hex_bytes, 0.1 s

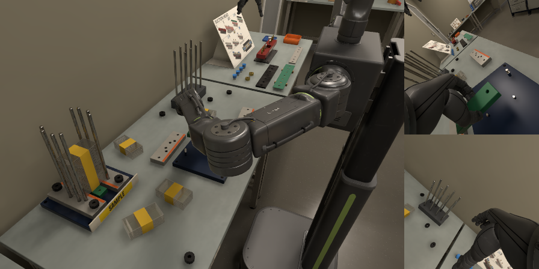R 205 294 1232, 0 100 0, -91 0 42, 81, tips 13 -10 103, 18 89 104, 3 89 105, -11 90 102, -24 88 86. L 10 593 784, -1 100 0, -35 0 -93, 28, tips 12 -18 104, 17 -58 105, 4 -58 105, -11 -57 102, -23 -53 92. Base. Camera 691, 0 61 79, 100 -1 0

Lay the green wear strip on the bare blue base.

80080080080080080000080080080080080080080080080080080080080080080085D8048577F67F9862D50800800800800800800800800800800800800800800800800800800
